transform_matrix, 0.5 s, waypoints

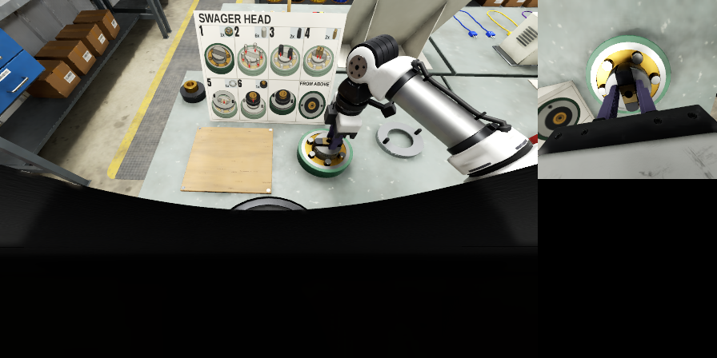R 572 -186 69, 0 0 -100, -100 4 0, 30. Base. Head 0 63. Camera 233 0 485, 45 0 -89, 0 -100 0
matrix: -0.042 -0.999 -0.002 0.572 -0.999 0.042 -0.001 -0.186 0.001 0.002 -1.000 0.069; gripper: 0.030
base: 0.000 0.000 0.000
head: -0.001 1.099

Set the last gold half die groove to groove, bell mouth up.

matrix: -0.042 -0.999 -0.002 0.572 -0.999 0.042 -0.001 -0.186 0.001 0.002 -1.000 0.080; gripper: 0.077
